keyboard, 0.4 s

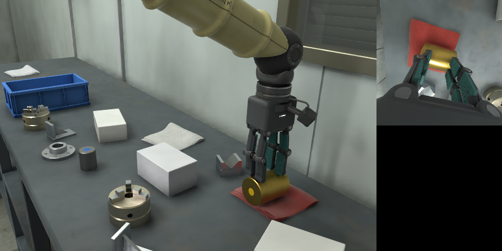R 159 340 625, 0 100 -1, -84 -1 -54, 42. Camera 1219, 0 37 93, 100 -1 0

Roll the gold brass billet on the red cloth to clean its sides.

> a24 w37
